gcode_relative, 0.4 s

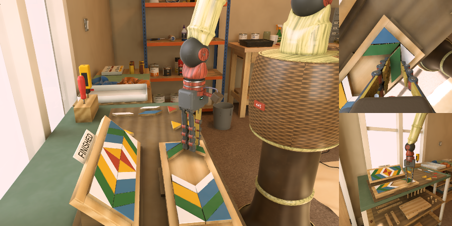R 532 109 65, 0 0 -100, -86 -51 0, 27. Base. Camera 837 759 445, -31 -88 -37, -94 34 -1

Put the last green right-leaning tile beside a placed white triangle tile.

G91 G1 X2.2 Y-3.4 Z-3.3 A0.0 B0.0 C0.0 S19.3
